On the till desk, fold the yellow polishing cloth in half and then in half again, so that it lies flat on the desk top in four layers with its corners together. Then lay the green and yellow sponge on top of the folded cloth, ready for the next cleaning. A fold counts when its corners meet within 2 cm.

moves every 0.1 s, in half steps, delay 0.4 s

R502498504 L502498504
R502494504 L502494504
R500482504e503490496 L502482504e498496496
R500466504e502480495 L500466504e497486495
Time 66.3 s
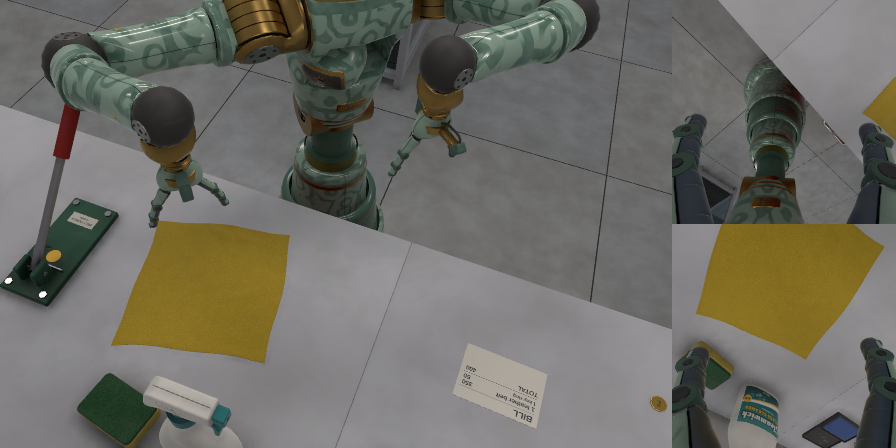C553 R457652369500600500592500540083t500451596i500549597e416627413 L539648390500600500408500461083t500550596i500451597e588614428

R500452504e504466494 L500452504e496474496
R500446504e504460494 L500448504e495466498
R501452502e504460496 L501454502e495466498
R501456502e504462496 L501456502e495468498
R502460504e503466496 L502462504e497470499
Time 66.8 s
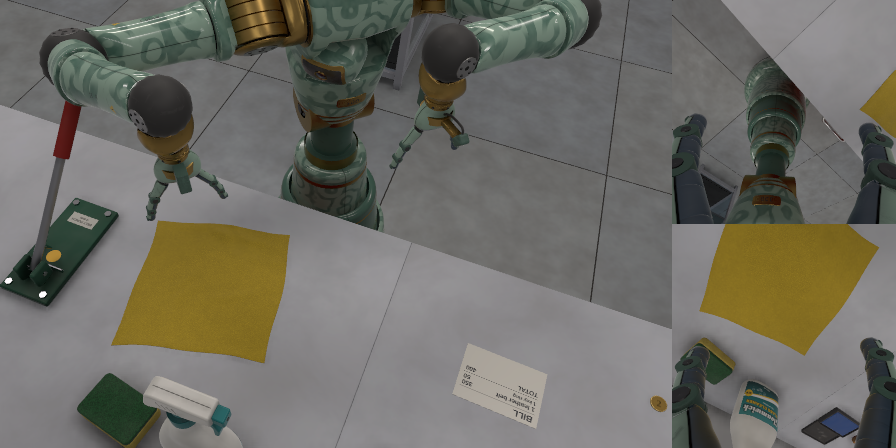C553 R457647369500600500592500540083t500450596i500549597e417625413 L539643390500600500408500461083t500550596i500451597e588612428

R502460504e503466496 L502462504e497470499
R502460504e503464496 L502460504e497468499
R501458502e504464496 L501458502e495466498
R501462502e504468496 L501462502e495470498
R502470504e504476496 L502472504e498478496
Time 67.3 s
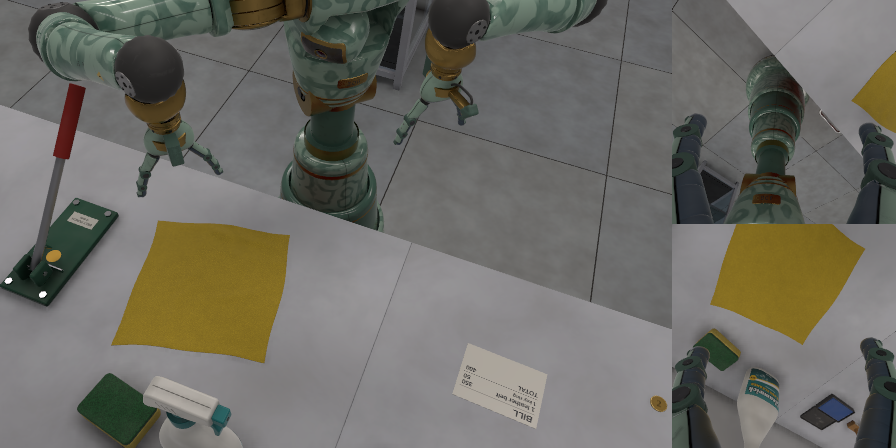C553 R457635369500600500592500540083t500450596i500549597e417615412 L539631390500600500408500461083t500550596i500451597e587603428

R502484504e501482497 L502484504e499488498
Re499490498
hold
hold
L502498504
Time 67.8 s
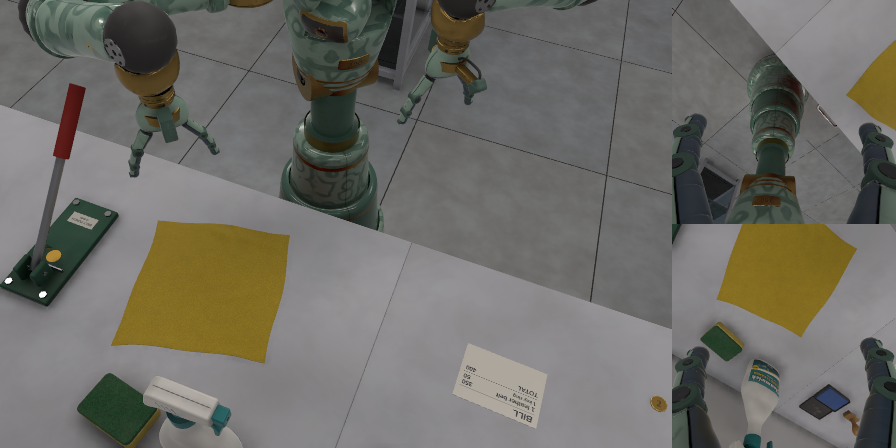C553 R457626369500600500592500540083t500450596i500549597e417607412 L539622390500600500408500461083t500550596i500451597e587595428

E501500
E514509
E540524
E568541
E583550
E576546
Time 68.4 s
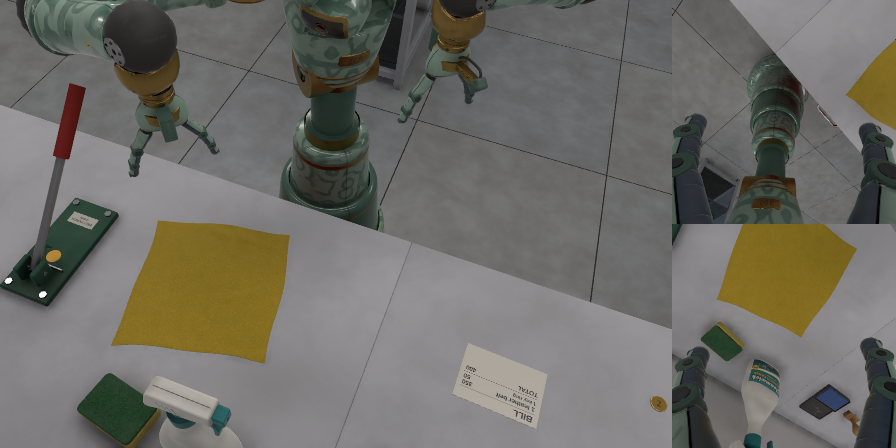C553 R457626369500600500592500540083t500450596i500549597e417605412 L539622390500600500408500461083t500550596i500451597e587594428

E550530
hold
hold
hold
hold
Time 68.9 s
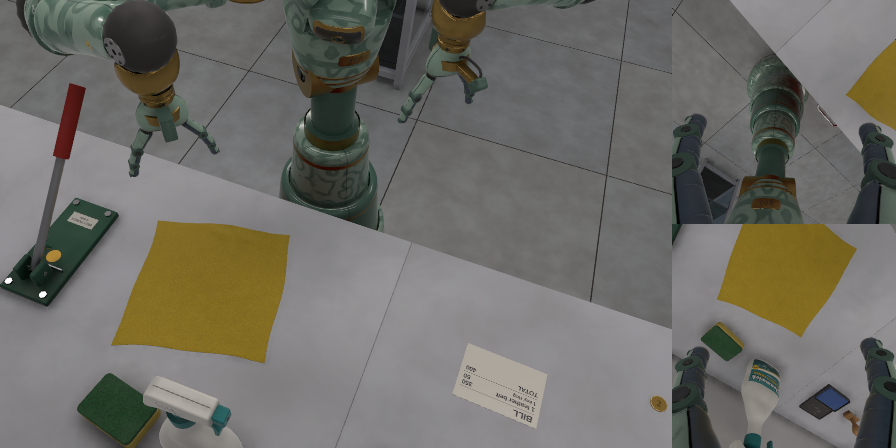C553 R457626369500600500592500540083t500450596i500549597e417605412 L539622390500600500408500461083t500550596i500451597e587594428

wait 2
R504506500500502500500t500505500i500493500 L494508504498490502500t500495500i500507500e500498500
R508514495500504500500t500512500i500488500 L486516503498480506500t500488500i500512500e498494500
R509522491500506500500t500512500i500489500 L480524503499472508500t500488500i500512500e498502498
R509526491500508500500t500510499i500490499 L476528504499466508500t500490500i500511500e496512494
R511528489498508500500t500507500i500489500 L474530504499464510500t500493500i500511500e493512492
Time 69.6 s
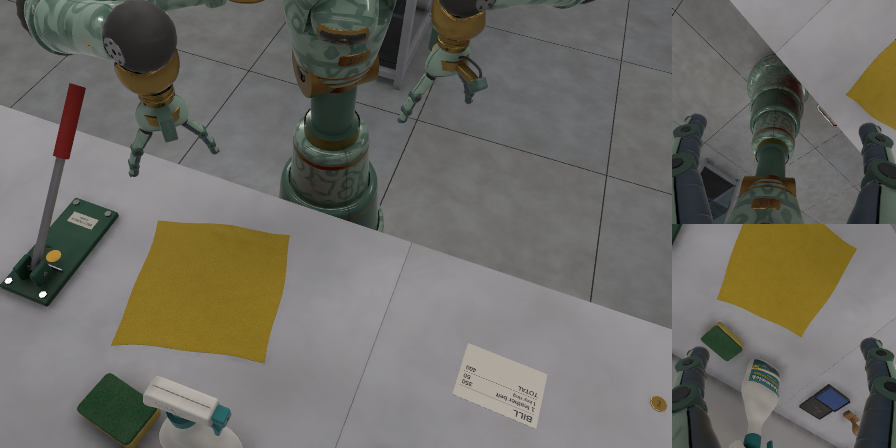C553 R457626369500600500592500540083t500450596i500549597e417605412 L539622390500600500408500461083t500550596i500451597e587594428

R511528489498508500500t500505500i500489500 L474532504499464510500t500495500i500511500e493516492
R511528491500506500500t500505500i500488500 L474530504499464510500t500495500i500511500
R511528491500506500500t500505500i500488500 L474530504499464510500t500495500i500511500
R511526489500508500500t500506500i500489500 L474532504499464510500t500493500i500510500e495528492
R511528489500508500500t500507500i500495500 L474532504499464508500t500492500i500505500e493532490
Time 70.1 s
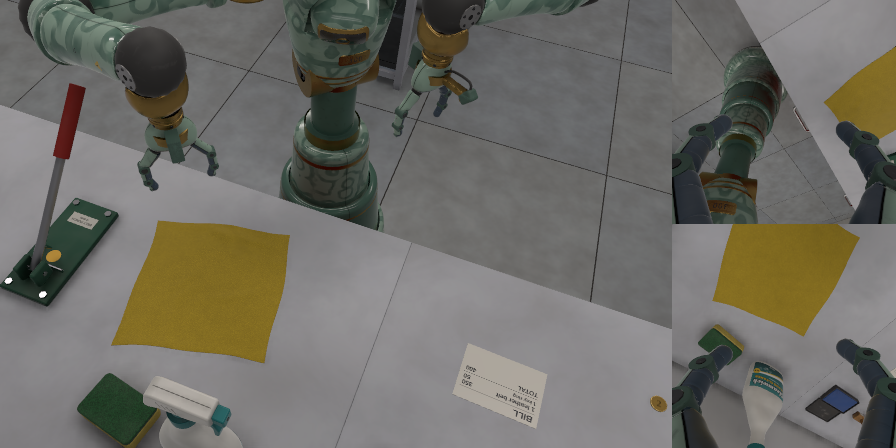C553 R459633366500600500594500534057t500465596i500534597e418606411 L533629390494600498422494438057t500535597i500467597e587595428

R511528489498508500500t500508500i500496500e513512487 L474530504499464508500t500492500i500505500e493526490
R511528489498508500500t500504500i500497499e511518487 L474530504499464510500t500496500i500503499e491520493
R509528489500508500500t500510498i500482494 L474530504499464510500t500489497i500518493
R511526489500508500500t500505500i500499500 L474530504499464510500t500495500i500501500
R511528491500508500500t500511497i500487495 L474532504499464508500t500488497i500513495
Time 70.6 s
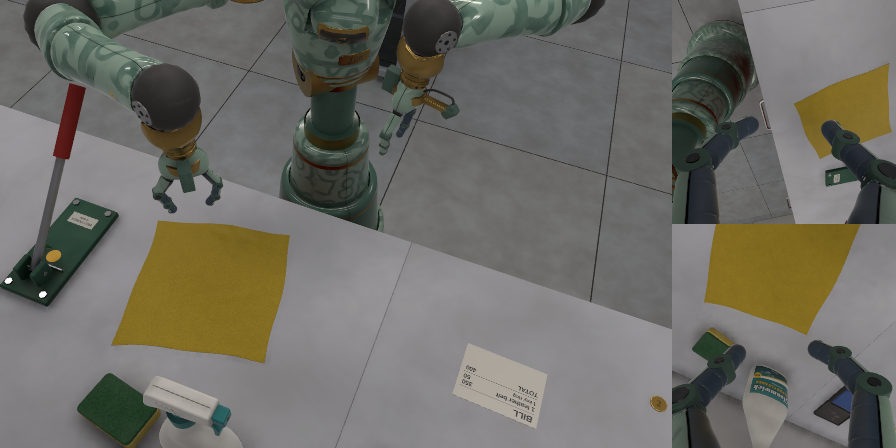C553 R462640362500600500596500528034t500474597i500518597e420607408 L526638390486599494447487416034t500526597i500481597e585601426

R511528491500508500500t500500501i500508502 L474532504499464508500t500501501i500492503
R511528489500506500500 L472530504497464510500
R509528489500506500500 L472530504497464510500
R511528489498508500500 L474530504499464510500
R511528489498508500500 L474530504499464510500
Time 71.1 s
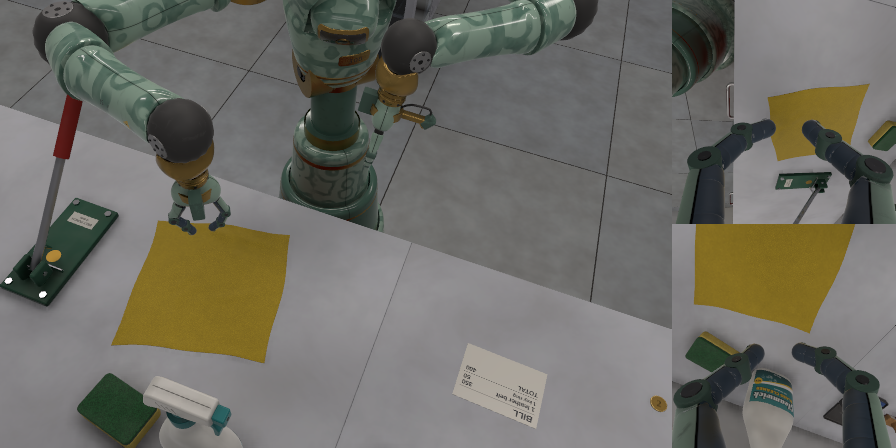C553 R465649358500600500598500521014t500484596i500509595e422611406 L519646390481597487479483404014t500515596i500490595e583606424

R511528489500508500500 L474532504499464510500
R511528489500508500500 L474532504499464508500
R511528489500508500500 L474530504499464508500
R509528489500508500500 L474530504499464510500
R509528491500508500500 L474532504499464510500
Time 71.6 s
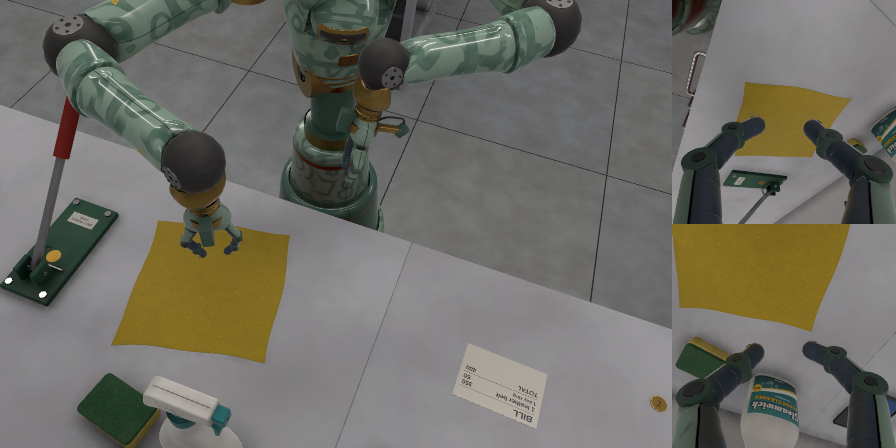C553 R467657355500600500599500514022t500483597i500516596e425613403 L511655390478595479513481403022t500517596i500484597e579612422

R511528491498508500500 L474532504499464510500
R511528489498506500500 L474530504499462510500
R511528489500506500500 L472530504499462508500
R511528489500508500500 L472532504499464508500
R511530489500508500500 L474532504497464510500
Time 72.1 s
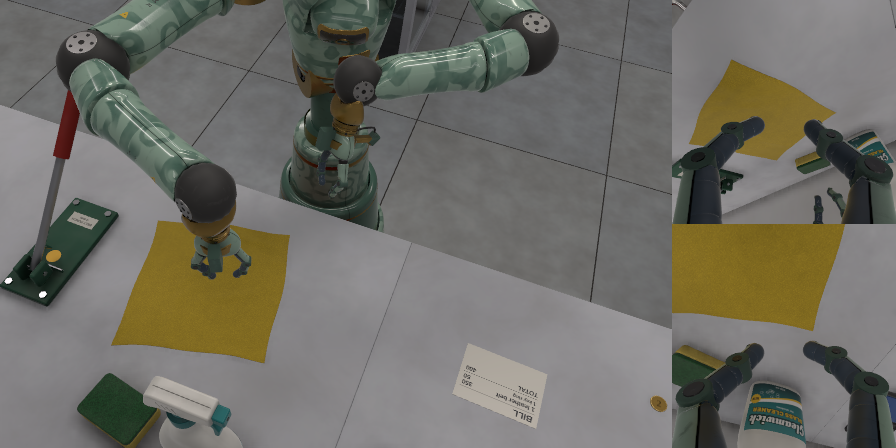C553 R470665351500600500600500506022t500483597i500516596e429617400 L504664390479593471546483413022t500517596i500484597e573619421

R511530489500508500500 L474532504497464510500
R511528489500508500500 L474532504499464508500e464526502
R511530489498508500500 L474532502499464508500
R509530491498508500500 L472534502499464510500
R509530491500508500500 L472534504499464510500
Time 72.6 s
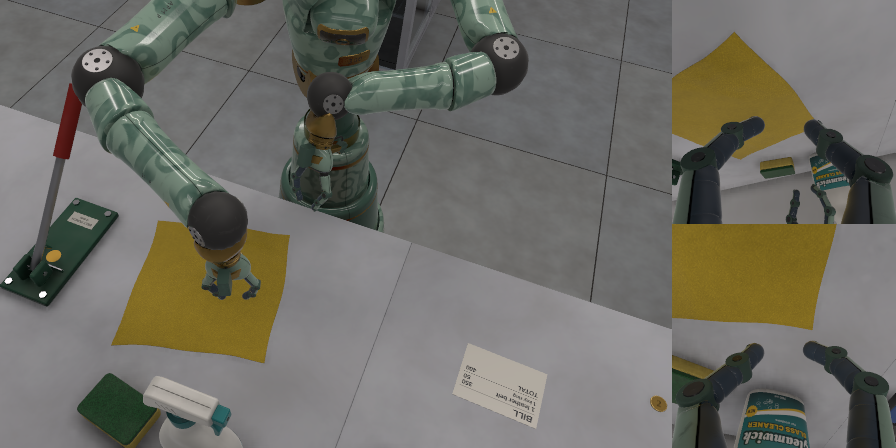C553 R473673347500600500600500500022t500483597i500516596e434620397 L496672390482591462574487434022t500517596i500484597e565628421

R511532489500506500500 L474534504499464510500
R511536489500506500500 L474538504499464510500
R511538491500508500500 L474542504499466508500
R508538493 L482542503498476506500
R504536498 L492536503498488504500
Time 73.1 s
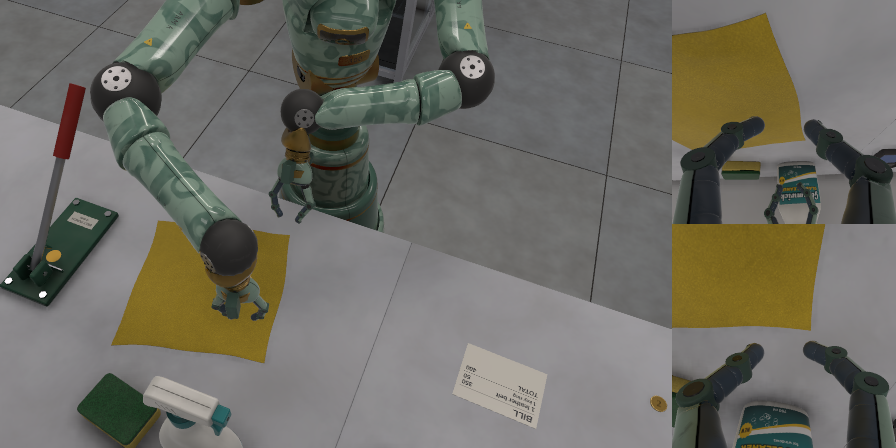C553 R475682344500600500600500492022t500483597i500516596e439624394 L489682390488589456592494462022t500517596i500484597e555637423

R502520502 L498520502
R502506504 L500506504500498500500
hold
hold
hold
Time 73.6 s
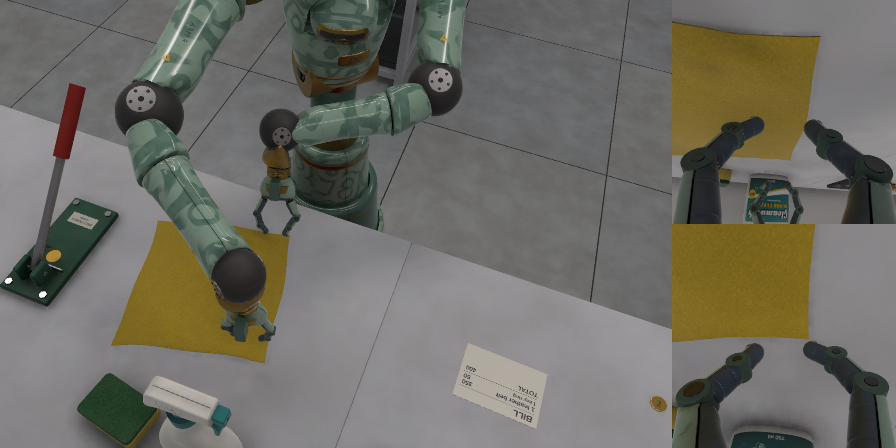C553 R477692341500600500599500488022t500483597i500516596e445629393 L483693389494588453599500486022t500517596i500484597e546644427

hold
R500496504
R502494506 L502496504
hold
R500496504
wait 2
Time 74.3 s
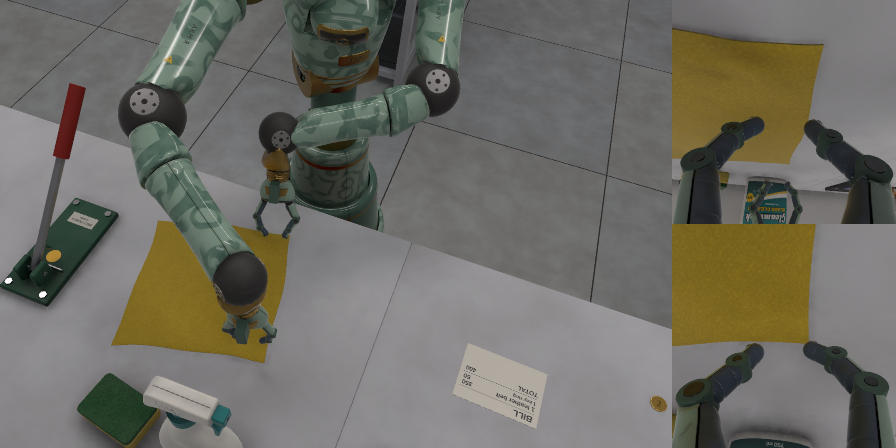C553 R477693341500600500599500488022t500483597i500516596e446630393 L483693390494588453599500487022t500517596i500484597e546645427

R498526504498502500500 L500528504
R496552504 L498554504
R496548504e524518496 L498548504
R498528504 L498528504
R502510502500500500500 L500512504
Lt500499500
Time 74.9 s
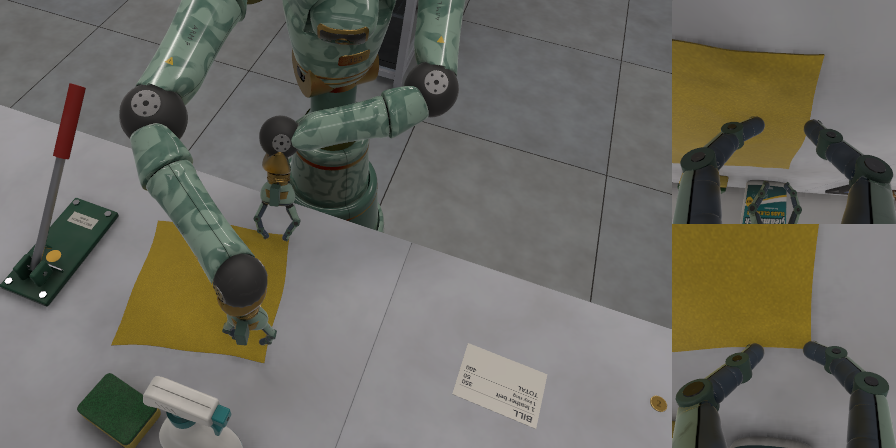C553 R477697341500600500599500487022t500483597i500516596e446631393 L483697390494588453599500487022t500517596i500484597e546646428

Rt500501500
Ri500501501
hold
R500502504 L502506504i500498501
R500500504t500505500i500497501 L502504504t500495500i500504500
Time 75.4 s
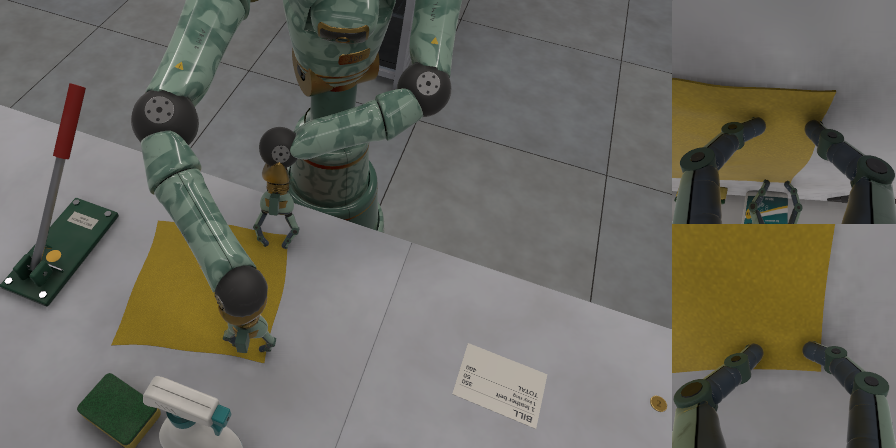C553 R477702341500600500599500487022t500483596i500516596e449633393 L483702390494588453599500487022t500517596i500485596e543648430

hold
Ri500496500
R500500502t500504500i500496500 Lt500495500i500505500
Rt500504500i500496500 Lt500495500i500504500
Rt500504500i500496500 Lt500495500i500504500
Rt500504500i500496500 Lt500494499i500505500
Rt500504501i500496501
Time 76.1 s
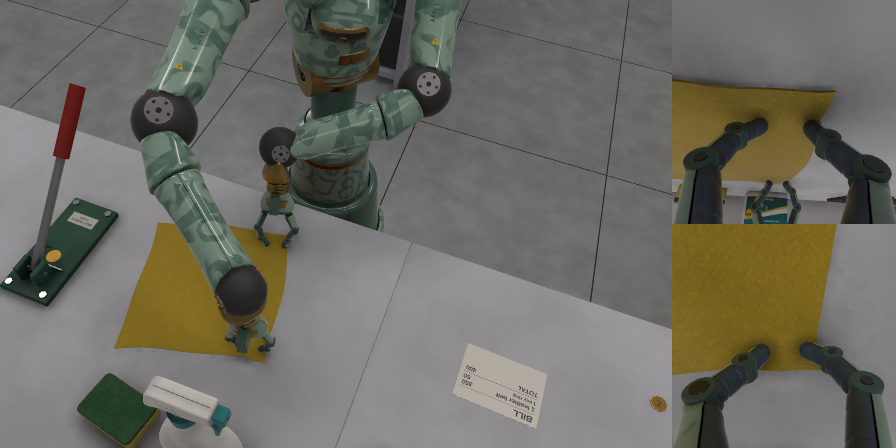C553 R477702341500600500599500487015t500487596i500513596e449633393 L483702390494588453599500487019t500516596i500487596e543648430

Rt500504501 Lt500494499i500505500
R500500504t500504501i500496501 Lt500499499i500505500
Rt500505500i500495500 L500504502i500505500
Rt500506500i500494500 Li500505500
Rt500507499i500498499 Li500505500
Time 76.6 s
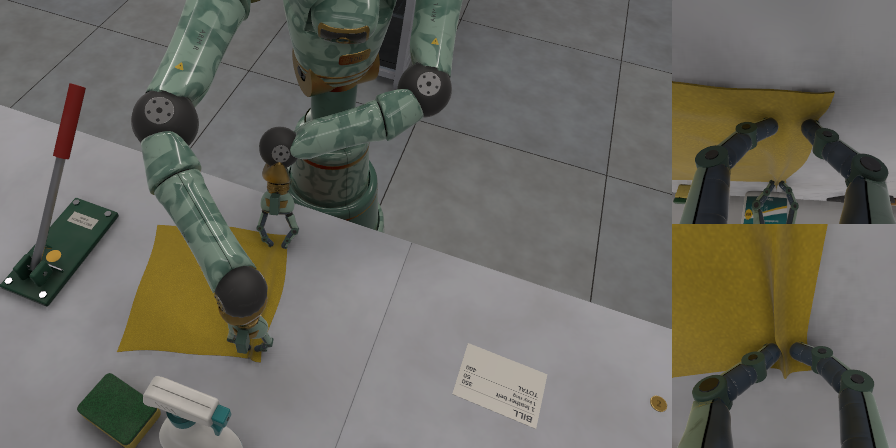C553 R477702341500600500599500487004t500493596i500508596e449633393 L483702390495588453599499487012t500515597i500492597e543648430

Rt500507496i500489495 L506504502500500500500t500501500i500505500
Rt500515491i500477487 L506504502i500505500
Rt500521485i500468478 Li500505500
Rt500522484i500468476 Lt500492498i500510494
Ri500468477 Lt500484494i500520486
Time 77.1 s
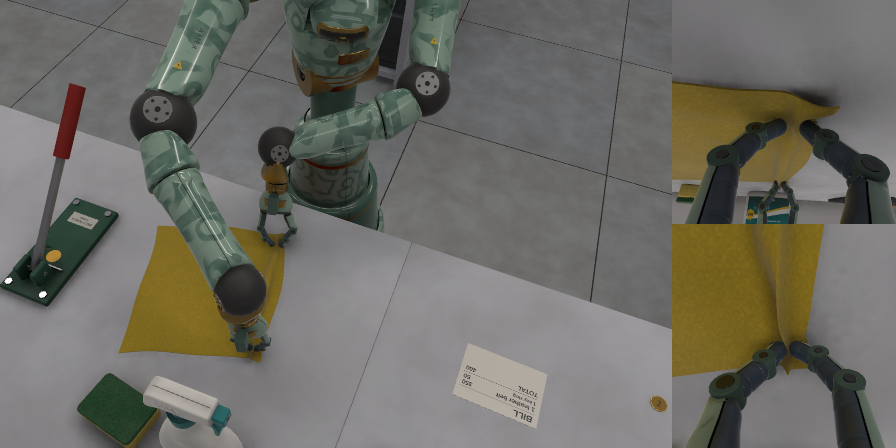C553 R476701341500600499599500487000t500497598i500508598e449633393 L482702390494588453599500487006t500514596i500497597e543648430

Lt500479490i500525478
hold
Ri500469477 Li500524480
hold
hold
